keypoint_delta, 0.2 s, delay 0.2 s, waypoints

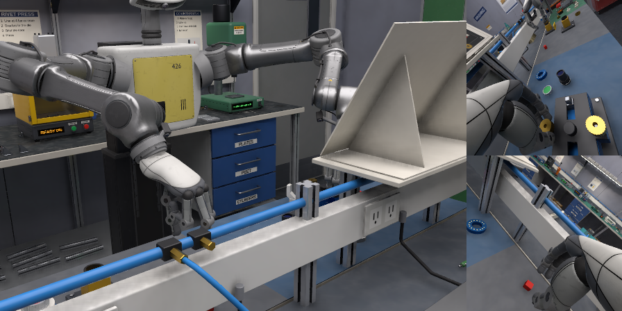R -88 359 770, 0 100 0, 84 0 -54, 32, tips 15 26 134, 26 75 136, 7 75 136, -11 43 71. L 258 414 1142, 1 100 0, 38 -1 92, 17, tips 16 -34 134, 25 -67 135, 7 -67 135, -11 -47 60. Camera 501, 0 27 96, 100 2 0

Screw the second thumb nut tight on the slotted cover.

R502501500495500502502500497t500500500m500500500r500500500 L502500500499500482499500518t501485495i499506498m500506497r500500500
